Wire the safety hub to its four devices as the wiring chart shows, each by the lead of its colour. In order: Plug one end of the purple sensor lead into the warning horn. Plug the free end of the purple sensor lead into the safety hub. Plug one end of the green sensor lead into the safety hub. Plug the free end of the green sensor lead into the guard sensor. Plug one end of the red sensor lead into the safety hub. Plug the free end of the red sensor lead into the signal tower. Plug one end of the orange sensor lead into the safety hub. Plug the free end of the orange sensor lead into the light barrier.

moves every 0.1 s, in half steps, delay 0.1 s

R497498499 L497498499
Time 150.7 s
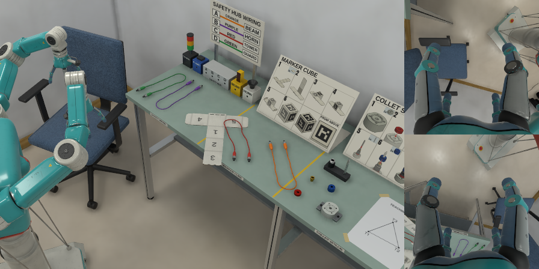C543 R385787578500600500466500594126t500427623i572500623m500572623r428500623e388765513 L347789660500600500534500406126t500573623i573500623m500427623r427500623e285769676

R497492499 L497492499
R497482499e497486499 L497482499e499488498
R497470499e497474499 L497470499e497474499
R497460499e496462497 L496460497e497462499
R497452499e495454498 L497452499e499454498
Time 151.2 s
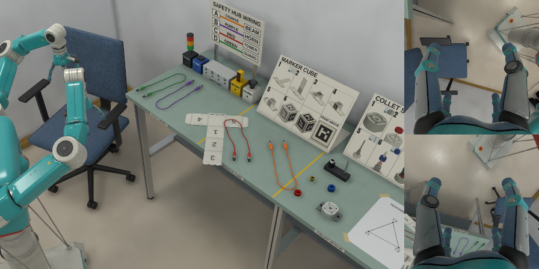C543 R385780578500600500466500594126t500427623i572500623m500572623r428500623e387760513 L347782660500600500534500406126t500573623i573500623m500427623r427500623e285763676

R497444499e491450500 L499444498e501452497
R499440498e489450501 L499440498e503452496
R497446499e491454500 L499446498e501456497
R497454499e496458500 L497454499e499458498
R500456500e497458499 L498456501e499460498
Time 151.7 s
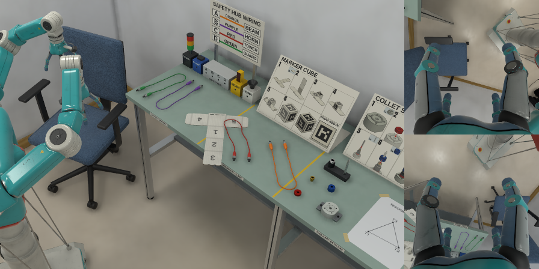C543 R384768578500600500466500594126t500427623i572500623m500572623r428500623e385747514 L347770660500600500534500406126t500573623i573500623m500427623r427500623e285750675

R500456500e497458499 L500456500e499458498
R499456498e497460499 L499456498e499460498
R499456498e497460499 L499456498e500460500
R497454499e497458499 L500454500e500458500
R498452501e496456500 L498452501e499456498
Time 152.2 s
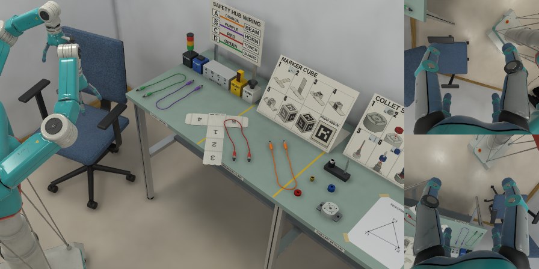C543 R385756578500600500466500594126t500427623i572500623m500572623r428500623e384735514 L347758660500600500534500406126t500573623i573500623m500427623r427500623e285739675

R500454500e497456499 L497454499e499458498
R499456498e499458498 L499456498e500458500
R499458498e499460498 L499458498e498458501
R497464499e502464499 L497464499e496460500
R497474499e503474498 L497474499e496470500
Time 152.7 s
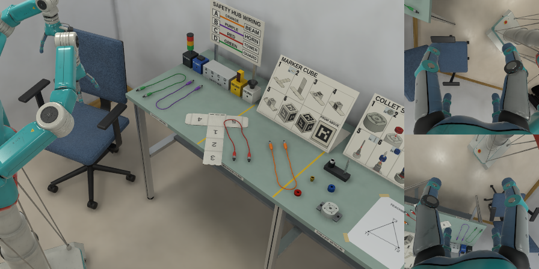C543 R385745578500600500466500594126t500427623i572500623m500572623r428500623e383724513 L347747660500600500534500406126t500573623i573500623m500427623r427500623e285727675

Re502486499 L498486501
hold
hold
hold
R497494499
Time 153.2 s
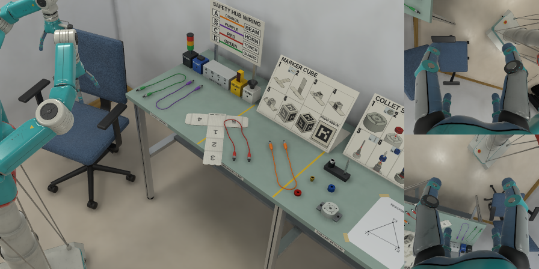C543 R385744578500600500466500594126t500427623i572500623m500572623r428500623e384722513 L347746660500600500534500406126t500573623i573500623m500427623r427500623e284725675

hold
L498496497
L501500493496500497500
L504504486491500496500
L504506479485498494500
L506510469480496493500
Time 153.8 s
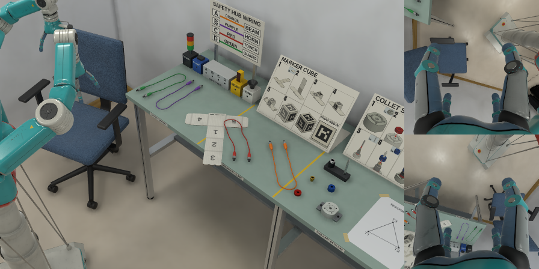C543 R385744578500600500466500594126t500427623i572500623m500572623r428500623e384722513 L348747658502600495534495406126t500573623i573500623m500427623r427500623e284726675

L508512461473494492500
L511510455467494491500
L512508448463490491500
L512504439456486490500
L511496434449482491500
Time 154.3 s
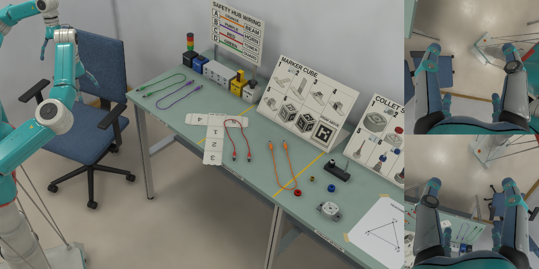C543 R385744578500600500466500594126t500427623i572500623m500572623r428500623e384722513 L351751645511594467539465415126t500573623i573500623m500427623r427500623e280729676

L513486433444478494500
L517476436441474496500
L519468439436468499500
L522458449431462504500
L525450463427458509500
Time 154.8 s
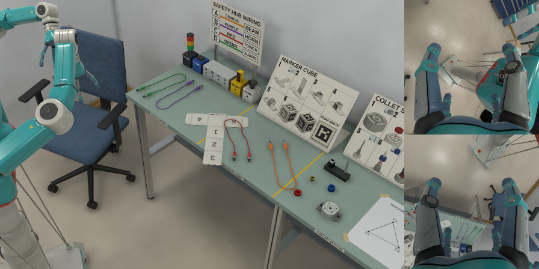C543 R385744578500600500466500594126t500427623i572500623m500572623r428500623e384722513 L357744625530557424557425466126t500573623i573500623m500427623r427500623e272732677

L531446478425454514500
L539446496422448520500
L544454517422444525500
L545466536422442532500
L547482556422440537500
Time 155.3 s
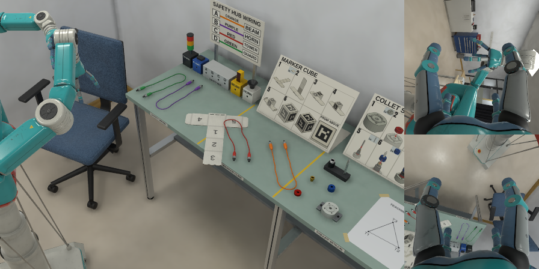C543 R385744578500600500466500594126t500427623i572500623m500572623r428500623e384722513 L370730626564509424568447551126t500573623i573500623m500427623r427500623e264733676

L544504571424438540500
L538530584427436545500
L525554591429434549500
L509576591432434551500
L492594585437436556500
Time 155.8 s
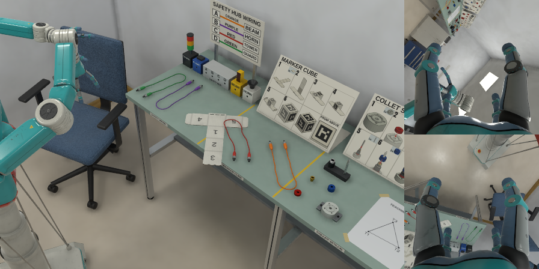C543 R385744578500600500466500594126t500427623i572500623m500572623r428500623e384722513 L379739648594506466532516593126t500573623i573500623m500427623r427500623e256730674

L474608576443436557500
L456616565447436557500
L439620550451440557500
L422618537457444558500e491480489
L411608522463446557500e493478488
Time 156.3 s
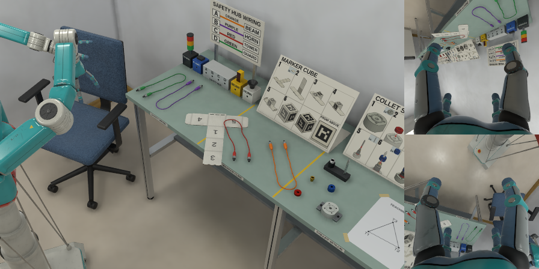C543 R385744578500600500466500594126t500427623i572500623m500572623r428500623e384722513 L368772667586551508459559570126t500573623i573500623m500427623r427500623e252727671

L400606510464448559500
L399586499470454553500
L405566493476462548500
L409554489480466543500
L420542483485472538500
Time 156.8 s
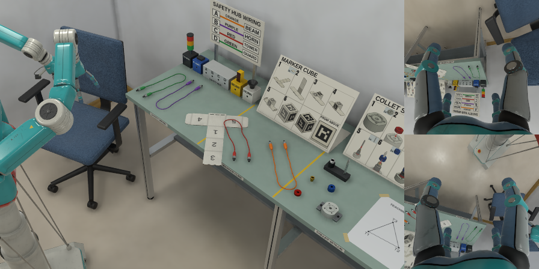C543 R385744578500600500466500594126t500427623i572500623m500572623r428500623e383722513 L339799668541590517410536523126t500573623i573500623m500427623r427500623e251722668

L431530483487478535500e501488497
L442520486490482528500
L456512488493486520500
L472506490495492512500
L486502496498496505500
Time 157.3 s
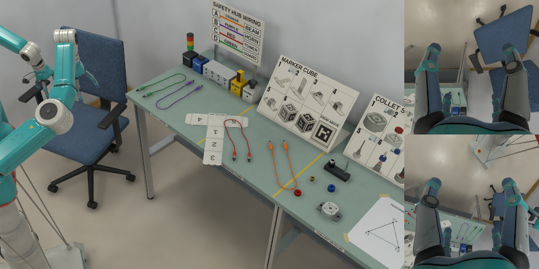C543 R385744578500600500466500594126t500427623i572500623m500572623r428500623e384722513 L324805665516598514401516506126t500573623i573500623m500427623r427500623e251720668

L495498498
hold
hold
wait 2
L500494500
hold
